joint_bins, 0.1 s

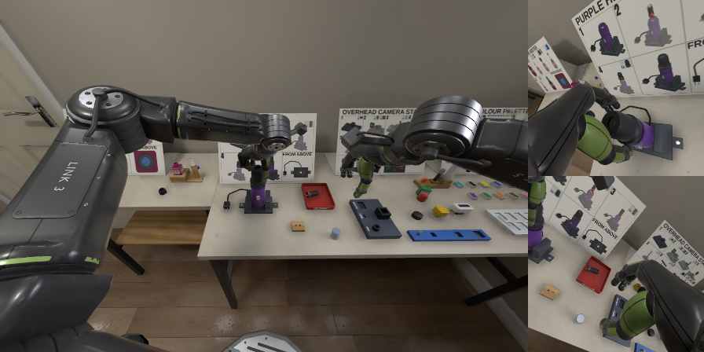R joints 104 45 -84 117 -106 81 -119, 471 -122 247, 0 0 -100, 98 21 0, 56, tips 15 11 124, 24 82 125, 7 82 125, -10 41 66, -21 39 59. L joints 110 24 -110 95 74 -94 118, 541 145 171, 1 0 -100, -66 -75 0, 62, tips 14 -8 124, 23 -85 125, 6 -85 125, -10 -40 66, -22 -39 60. Torso joints 352. Base. Camera 105 19 549, 73 18 -65, 23 -97 0

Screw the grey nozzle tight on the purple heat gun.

128 128 128 128 128 128 128 147 128 128 128 128 128 128 128 128 128 128 128 128 128 128 128 131 115 119 107 149 119 153 164 128 128 128 128 128 128 128 128 128 128 128 128 128 128 128 128 128 128 128
